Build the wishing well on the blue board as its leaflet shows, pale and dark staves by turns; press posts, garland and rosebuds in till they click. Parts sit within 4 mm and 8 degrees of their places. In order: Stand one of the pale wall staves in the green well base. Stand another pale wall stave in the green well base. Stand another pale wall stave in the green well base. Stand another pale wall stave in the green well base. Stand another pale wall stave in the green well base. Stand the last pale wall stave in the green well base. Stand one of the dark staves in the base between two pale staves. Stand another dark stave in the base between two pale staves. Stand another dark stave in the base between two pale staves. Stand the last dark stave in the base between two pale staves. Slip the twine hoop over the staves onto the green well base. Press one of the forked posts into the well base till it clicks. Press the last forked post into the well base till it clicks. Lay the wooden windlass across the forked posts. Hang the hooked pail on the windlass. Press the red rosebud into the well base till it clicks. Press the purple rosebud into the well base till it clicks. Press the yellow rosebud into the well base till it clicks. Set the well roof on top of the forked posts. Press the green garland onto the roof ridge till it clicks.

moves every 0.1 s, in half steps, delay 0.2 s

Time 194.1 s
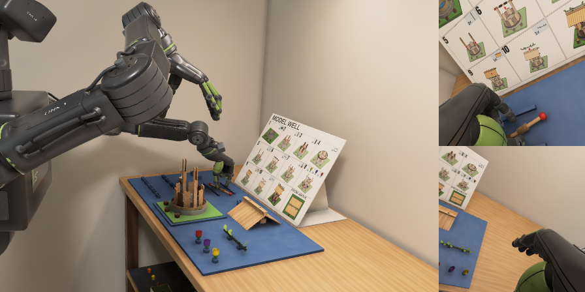C515 R484549511500600500599500515096t515488623i521606624m504606625r487607622l472604602e468524434 L508637641499600500422500437010t515471625i515436626m506456574r490460566l479461560e412579618

Li500498501m500500501r500500501
L499502498m500500501r500500501l500500501
L499508498e502498499
L498510497
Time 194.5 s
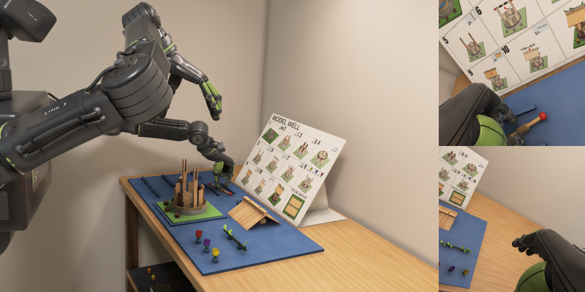C515 R484549511500600500599500515096t515488623i521606624m504606625r487607622l472604602e468524434 L508637641499600500422500437006t515469624i516438625m506457574r490460566l479461559e412579618

L497508499
L499506498
hold
L499502498
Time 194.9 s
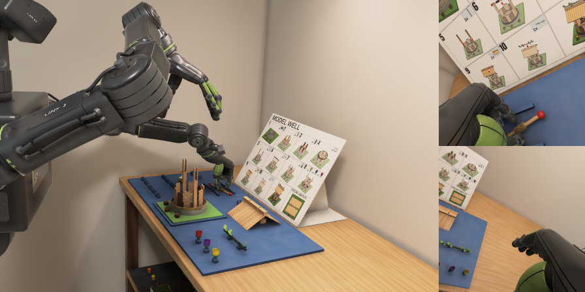C515 R484549511500600500599500515096t515488623i521606624m504606625r487607622l472604602e468525434 L508639641499600500422500437007t515469625i516437626m506457574r490460566l479461560e413579618

hold
hold
hold
Li499500500
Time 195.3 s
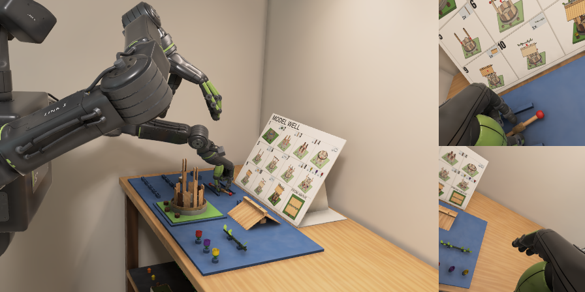C515 R484549511500600500599500515096t515488623i521606624m504606625r487607622l472604602e468525434 L508641641500600500422500437007t515469625i516437626m506457574r490460566l479461560e413580618

Lt500494500i500506500
hold
Lt500494500i501507500
L496500498t500496499i501507498r500500499
Lt500495499i501507498m500500497r500500497l500500498
Lt500494498i501508497
